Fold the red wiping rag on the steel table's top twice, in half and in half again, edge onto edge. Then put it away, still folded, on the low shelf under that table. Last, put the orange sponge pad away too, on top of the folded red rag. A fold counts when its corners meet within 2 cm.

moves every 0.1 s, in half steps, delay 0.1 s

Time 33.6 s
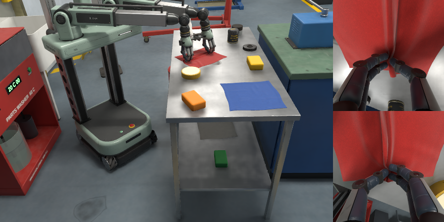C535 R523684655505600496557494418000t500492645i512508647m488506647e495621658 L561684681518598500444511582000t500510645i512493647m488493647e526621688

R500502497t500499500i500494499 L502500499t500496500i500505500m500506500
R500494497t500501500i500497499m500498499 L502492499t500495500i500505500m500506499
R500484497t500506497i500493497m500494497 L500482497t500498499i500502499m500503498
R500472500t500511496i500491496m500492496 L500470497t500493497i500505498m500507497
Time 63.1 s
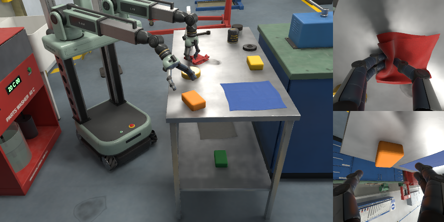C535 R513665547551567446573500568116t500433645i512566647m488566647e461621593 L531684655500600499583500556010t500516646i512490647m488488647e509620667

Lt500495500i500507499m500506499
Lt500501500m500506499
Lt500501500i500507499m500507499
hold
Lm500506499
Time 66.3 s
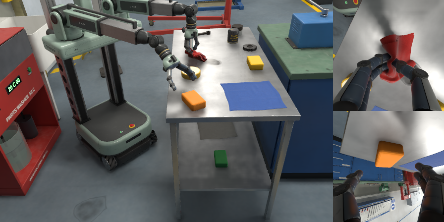C535 R513665547551567446573500568116t500433645i512566647m488566647e461621593 L528667654500600499583501556000t500514645i512497647m488497646e507606666

L446400464
L442410463
L454438471
L473464484
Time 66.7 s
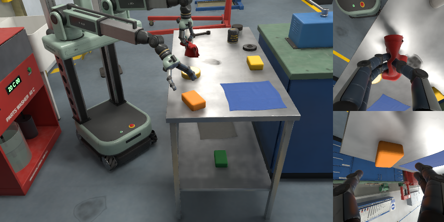C535 R513665547551567446573500568116t500433645i512566646m488566647e461621593 L520652648500600499583501556000t500514645i512497647m488497646e499594662

hold
hold
L499498498
hold
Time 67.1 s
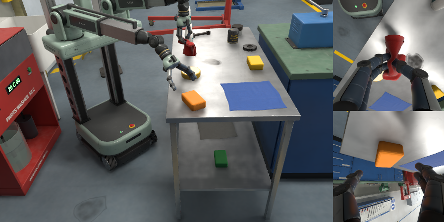C535 R513665547551567446573500568116t500433645i512566647m488566647e461621593 L519651647499600499583501556000t500514645i512497647m488497646e498593662

hold
hold
hold
hold
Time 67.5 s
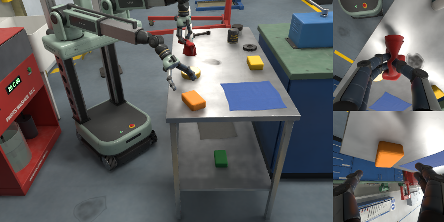C535 R513665547551567446573500568116t500433645i512566647m488566647e461621593 L519651647499600499583501556000t500514645i512497647m488497646e499593661

hold
hold
hold
L507520505498500504500
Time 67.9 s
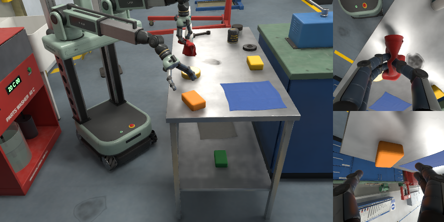C535 R513665547551567446573500568116t500433645i512566646m488566647e461621593 L519651647499600499583501556000t500514645i512497647m488497646e499593661

L513542510495500510500
L525552518493500511500
L532546523492500512500
L539538527492500512500
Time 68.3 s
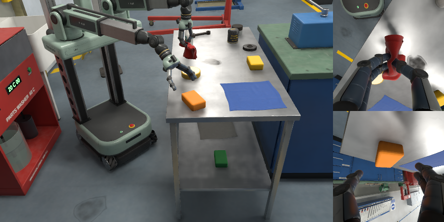C535 R513665547551567446573500568116t500433645i512566647m488566647e461621593 L522658649494600496583507556000t500514645i512497647m488497646e504599664

L541530530492500512500
L546528532493500511500
L547526534494500508500
L548526532
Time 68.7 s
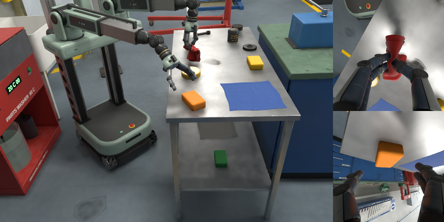C535 R513665547551567446573500568116t500433645i512566647m488566647e461621593 L530664655487599492582515555000t500514645i512497647m488497646e514603670

L548528532497500503500
L548530532
L550532534
L550534534
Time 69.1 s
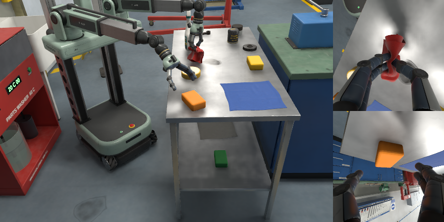C535 R513665547551567446573500568116t500433645i512566647m488566647e461621593 L537668659486599491582517555000t500514645i512497647m488497646e522608674

L550536534
L550536534
L548538535
L546538532
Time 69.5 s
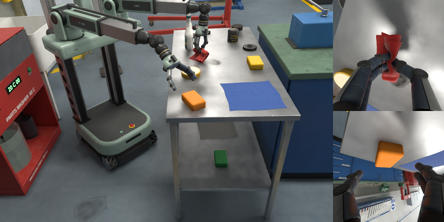C535 R513665547551567446573500568116t500433645i512566647m488566647e461621593 L545674665486599491582517555000t500514645i512497647m488497646e530613679

L540534529
L535530526
L529526522
L520518514
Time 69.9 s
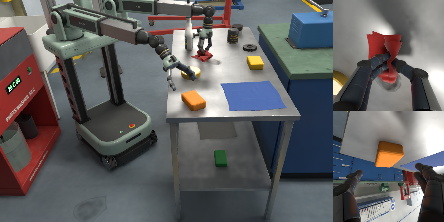C535 R513665547551567446573500568116t500433645i512566646m488566647e461621593 L552680670486599491582517555000t500514645i512497647m488497646e536618682

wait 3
L500498500
hold
Lm500506497
L501498502503500497500t500497498i500500498m500499499
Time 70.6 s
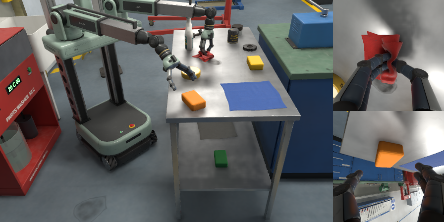C535 R513665547551567446573500568116t500433645i512566647m488566647e461621593 L553681670486599491582516555000t500514645i512497647m488497646e537619683

L501498502503500495500t500506500i500487500m500487500
L504498502506500492500t500513501i500480500m500482500
L505498503506500492500t500514501i500478500m500480500
L505498503506500492500t500509501i500485501m500486501
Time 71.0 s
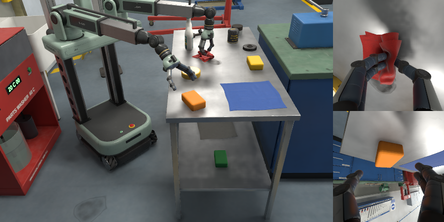C535 R513665547551567446573500568116t500433645i512566647m488566647e461621593 L553681671490599493582512555025t500524645i512481646m488481646e536618682

L505498503505500490500i500493500
L504498505507500489500m500497500
L504500505507500489500
L505500503507500489500
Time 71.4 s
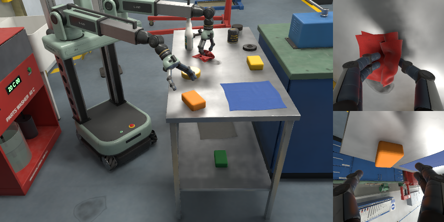C535 R513665547551567446573500568116t500433645i512566647m488566647e461621593 L555681671495600497583506556036t500528646i512474646m488474646e534618681

L507498505506500492500
L511494507505500493500
L516490513
L521484516
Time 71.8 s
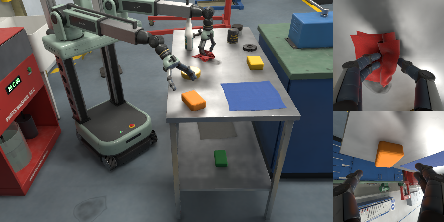C535 R513665547551567446573500568116t500433645i512566647m488566647e461621593 L556681673499600500583501556036t500528646i512474646m488474646e533618680

L524478516
L523466515
L517456511
L505438506
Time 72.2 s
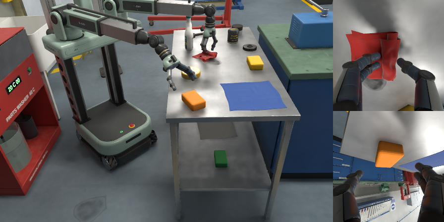C535 R513665547551567446573500568116t500433645i512566647m488566647e461621593 L560677675499600500583501556036t500528646i512474646m488474646e537614682

L492424496
L466426482
L442440468
L425458458
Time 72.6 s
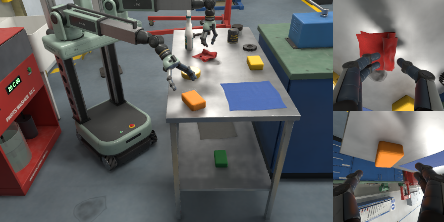C535 R513665547551567446573500568116t500433645i512566647m488566647e461621593 L555665672499600500583501556036t500528646i512474646m488474646e533605681

L423468458
L442480468
hold
hold
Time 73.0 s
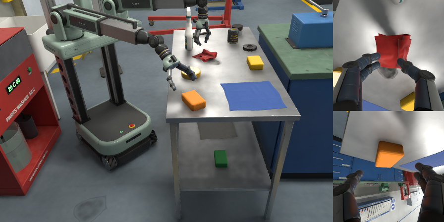C535 R513665547551567446573500568116t500433645i512566647m488566647e461621593 L546662668499600500583501556036t500528646i512474646m488474646e523602677

hold
hold
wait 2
L491514486498500501500
L484532472497500503500
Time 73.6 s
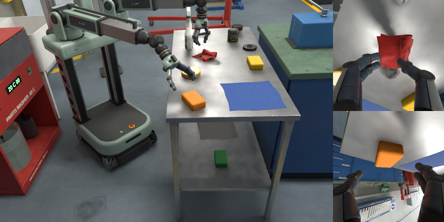C535 R513665547551567446573500568116t500433645i512566647m488566647e461621593 L546663667499600499583501556036t500528646i512474646m488474646e523602676

L478546461497500505500
L478552458
L477552457497500503500
L476552460497500503500
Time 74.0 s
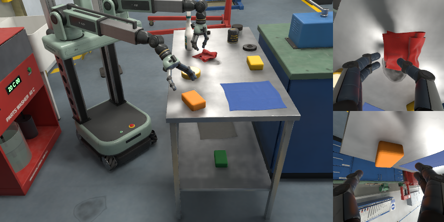C535 R513665547551567446573500568116t500433645i512566647m488566647e461621593 L543671661497600498583504556036t500528646i512474646m488474646e522609672

L483546470497500503500
L490540485
L495534497
L496528501
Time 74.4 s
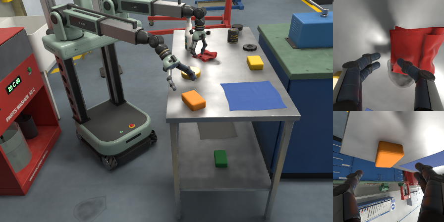C535 R513665547551567446573500568116t500433645i512566647m488566647e461621593 L540678657495600497583505556036t500528646i512474646m488474646e520615670

L495524504
L495520504
L497518505
L497516505
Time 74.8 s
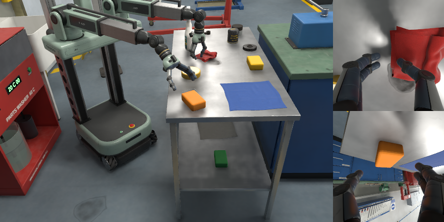C535 R513665547551567446573500568116t500433645i512566647m488566647e461621593 L540682658495600497583506556036t500528646i512474646m488474646e520618670

L498512504
hold
L498494501
L497484500
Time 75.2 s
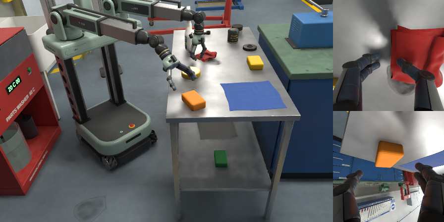C535 R513665547551567446573500568116t500433645i512566647m488566647e461621593 L540683658496600497583505556036t500527646i512474646m488474646e520619670

L497462500
L501442502t500503500i500497500m500497500
L515428511
L531424524502500499500
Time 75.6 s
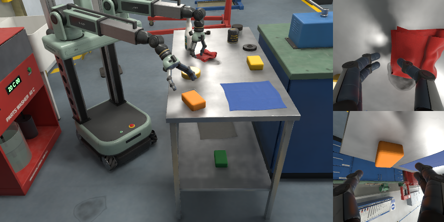C535 R513665547551567446573500568116t500433645i512566647m488566647e461621593 L541674659496600497583505556041t500530646i512472646m488471646e520613671

L549434537502500496500
L560446546503500495500
L568460555
L566470557505500496500
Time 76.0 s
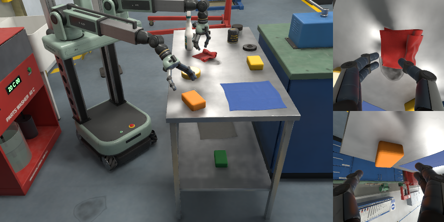C535 R513665547551567446573500568116t500433645i512566647m488566647e461621593 L549667665498600498583503556042t500530646i512471646m488471646e527606676

L549480542
L528488524
hold
hold
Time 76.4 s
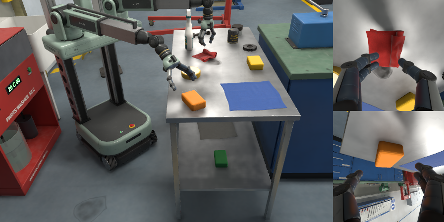C535 R513665547551567446573500568116t500433645i512566647m488566647e461621593 L555664671499600499583501556042t500530646i512471646m488471646e532604679

hold
hold
R506518492500502500500t500501500i500499500m500499500 L507524502
R514540486501504502500t500505501i500496501m500496501 L516548507499500498500
R522556479t500502500i500499500m500499500 L523568509
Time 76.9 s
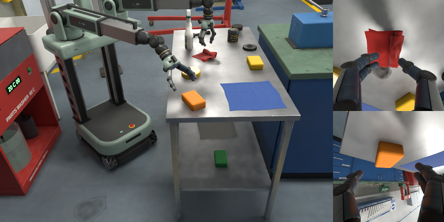C535 R514668546550567446574500568113t500434646i512565647m488565647e462623592 L556668671499600499583501556042t500530646i512471646m488471646e533606679

R526558475500504503500t500504501i500496501m500496501 L525574511
R527554470t500502500i500497500m500497500 L519572507
R528546468i500498500m500498500 L514566507
R525540468i500499499m500499499 L508552504
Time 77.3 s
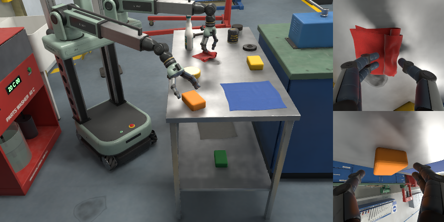C535 R519678541549568445575501566106t500438646i512561647m488561647e468631588 L560681673499600499583501556042t500530646i512471646m488471646e537616681

R522532473t500502500i500498500m500499500 L503540503
R514520483t500499500i500501500m500501500 L500524500
Rt500500499i500501500m500501500
Rm500500499
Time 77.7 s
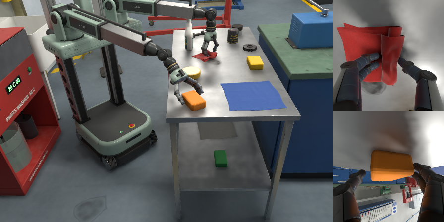C535 R522681538549568445575501566106t500438646i512561647m488562647e471635585 L561684673499600499583501556042t500530646i512472646m488471646e537620681

Rm500499500 Lm500500501
Ri500499500 Li500499501
hold
Rt500506500i500495500m500494500 Lt500495500i500504501m500504501
Rt500512500i500488500m500488500 Lm500505500
Lt500495500i500505500
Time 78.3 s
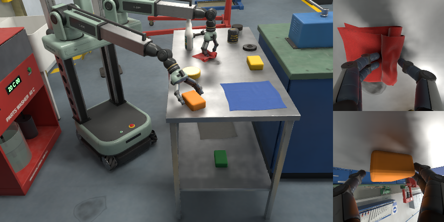C535 R521681538549568445575501566095t500444645i512557647m488556647e471635585 L560684673499600498583502556036t500527646i512474647m488473647e537620681

Rt500508500i500489500m500488500 Lt500495500i500505500m500505500
Rt500504500i500488500m500488500 Lt500495500i500505500m500505500
Rt500504500i500488500m500488500 Lt500495500
Rt500506500i500489500m500495500 Lt500495500i500504500m500504500
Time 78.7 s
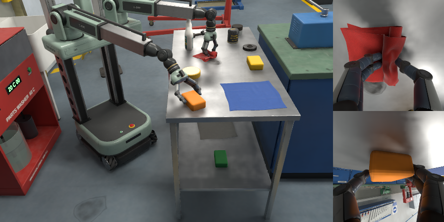C535 R522681538549568445575501566075t500450645i512544647m488541647e471635585 L560684673499600499583502556025t500521646i512479646m488479646e537621681

Rt500509500i500495500m500495500 Lt500495500i500504501m500504501
Rt500511500i500495500 Lt500495500
Rt500510500 Lt500495500i500504501m500504501
Rt500498500 Lt500495500i500504500m500505500
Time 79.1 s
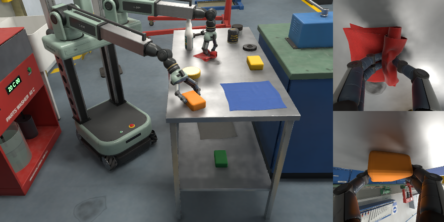C535 R521681538549568445575501566066t500457646i512542647m488539647e471635585 L560684673499600499583502556014t500515646i512484646m488483647e537620681

Rt500496500 Lt500495500i500505500m500505500
Lt500495500i500504500m500505500
Ri500495500 Lt500495500i500504501
Rt500504500i500498499 Lt500494499i500504500m500504500
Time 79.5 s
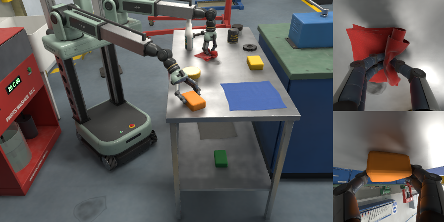C535 R522681538549568445575501566071t500451645i512541647m488538647e471635585 L560684673499600499583501556007t500511646i512488646m488487646e537620681

Rt500509500i500495499m500495499 Lt500493499i500504500m500505500
Rt500513500i500493499m500492499 Lt500493499i500505500
Rt500513499i500492499m500492499 Lt500499499m500505500
Rt500512499i500491499m500492499 Lt500496498i500502499m500502499
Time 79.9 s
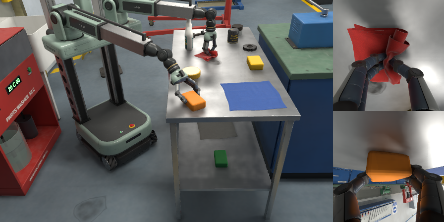C535 R521681538549568445575501566063t500457646i512539646m488534646e471635585 L560684673499600499583501556003t500509647i512489647m488489647e537620681

Rt500511499i500491499m500492499 Lt500491496i500505498m500505498
Rt500511499i500490499m500492499 Lt500487495i500507497m500507497
Rm500492499 Lt500487494i500508497m500508497
Lm500508497
Rt500507499
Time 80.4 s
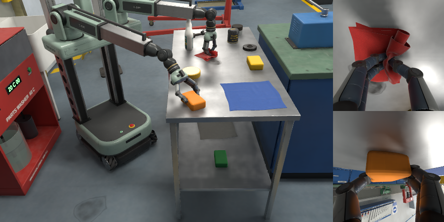C535 R522681538549568445575501566059t500458646i512536647m488532647e471635585 L561684673500600499583501556000t500507646i512490646m488491646e537620681

Rt500505500i500495500m500496500
Rt500504500i500496500m500497500 Lt500489495
Rt500503500i500497500m500498500
Rt500503500m500498500
L497506500
Rt500506499i500495499m500496499
Rt500509499i500493499m500494499
Rt500511499i500491499m500492499
Ri500492499m500493499
Rt500508499i500493499m500494499 L500508500
Rt500506499i500495499m500496499
Rt500504500i500496500m500497500
Rt500503500i500497500m500498500
Rm500498500
R500494500t500503500i500497500 L497502500
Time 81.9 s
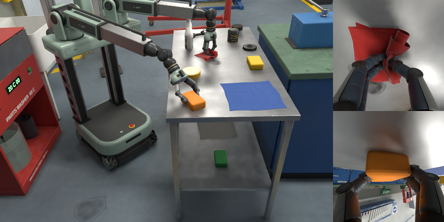C535 R521681538549568445575501566058t500459646i512536647m488531647e471635585 L561684673499600499583501556000t500507646i512490646m488491646e537621681

R500466500t500505499i500496499 L489470493
R498432501t500507499i500494499m500495499 L483432489
R491406508t500510499i500492499m500494499 L477398485
R483394517t500510499m500493499 L476382487
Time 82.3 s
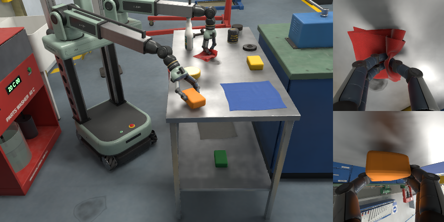C535 R521673538549568445575501566058t500459646i512536647m488531647e470628585 L559676672500600499583501556000t500506645i512491646m488491646e535614680

R474396528m500494499 L478380487
R470404533t500507499i500494499m500496499 L480382488
R475430526t500505499i500496499m500497499 L483382489
Rt500504500 L484388490
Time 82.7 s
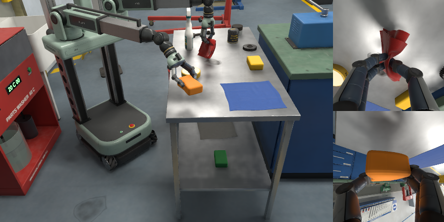C535 R517657543549568445575501566057t500459645i512535647m488531647e466615590 L555655669500600499583501556000t500506645i512491646m488491646e532598678

Rt500503500i500497500m500498500 L488418492
L492452496
Rt500506500i500496500
Rt500508499i500493499m500494499
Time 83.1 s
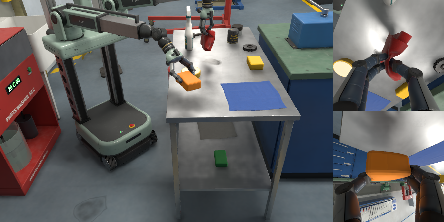C535 R517656544549568445575501566059t500458646i512536647m488532647e466613590 L554648669500600499583501556000t500506645i512491646m488491646e531590678

Rt500510499i500492499
hold
hold
Rt500507499i500494499m500495499
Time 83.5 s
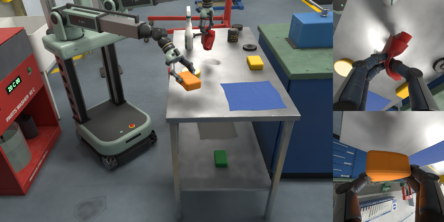C535 R517656544549568445575501566056t500460646i512535647m488531647e466613590 L554647669499600499583501556000t500506645i512491646m488491646e531589678

Rt500505499i500495499m500496499
Rt500504499i500496499m500497499
Rt500504500
Rt500504500i500497500m500498500
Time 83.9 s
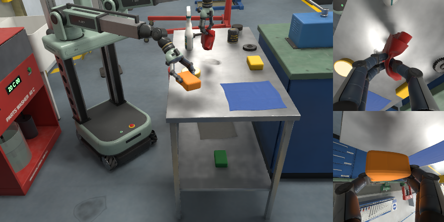C535 R517656544549568445575501566058t500458645i512536647m488531647e466613590 L554647669499600499583501556000t500506645i512491646m488491646e531589678

Rt500505500i500496500m500497500
Rt500508499i500494499m500495499
Rt500511499i500491499m500493499
hold
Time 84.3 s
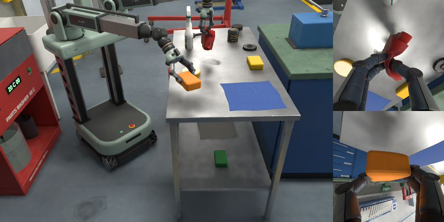C535 R517656544549568445575501566057t500459645i512536647m488531647e466613590 L554647669499600499583501556000t500506645i512491646m488491646e531589678

R480498498t500509499i500493499m500494499 L482498491500496500500
R442500494500502500500t500506499i500495499m500496499 L446502473500486500500
R404502489502504499500t500504499i500496499m500497499 L409502454500478500500
R382504487502506499500t500503500i500497500m500498500 L386504442502474499500
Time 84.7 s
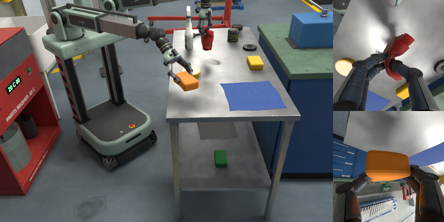C535 R510656543548568444575500566056t500459645i512535647m488530647e459614590 L548648665500600499580501561000t500506645i512491646m488491646e525590675

R371506486 L377504439502472499500
R371506486500504500500 L373506437500470500500
R369506485500504500500t500507499i500495499m500496499 L373506437500468500500
R369508485500506500500t500509499i500493499m500494499 L373504437498468501500
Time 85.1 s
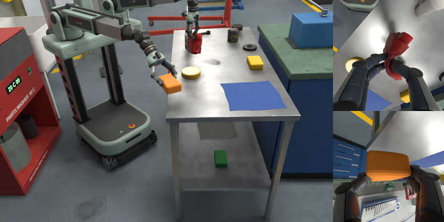C535 R489658541547568443577500564059t500458646i512536647m488531647e441615591 L528649656501600500569500573000t500506645i512491646m488491646e506591668

R371514486t500510499i500492499 L375504438500470503500
R372522488500504500500i500493499m500494499 L375506438500470503500
R375534488500504500500t500507500i500494499m500495499 L375506438501470502500
R379546487500506500500t500505500i500495499m500497499 L376506437500470500500
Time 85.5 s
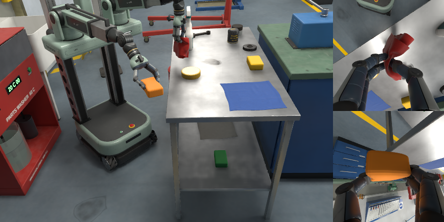C535 R466662538546567442578499562056t500460646i512535647m488530647e423617591 L505650644500600500554500584000t500506645i512491646m488491646e488593661

R386560486500506500500t500504500i500496500 L376506437500470500500
R395572487500506500500t500504500i500497500m500498500 L376506437498470501500
R402584489 L377514439498470501500
R406590491501506502500t500506499i500495499m500496499 L380530439500470503500
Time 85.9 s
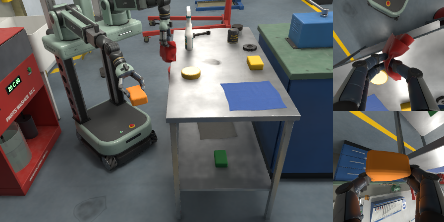C535 R451672536545567441580499560059t500458646i512536647m488532647e408626591 L488651635501600500541500591000t500506645i512491646m488491646e471594654

R420578492t500508499i500493499m500494499 L391552443501470502500
R446550496t500509499 L409578448500468500500
R473524499t500508499 L428600456500468500500
Rt500507499i500494499 L446616464498470501500
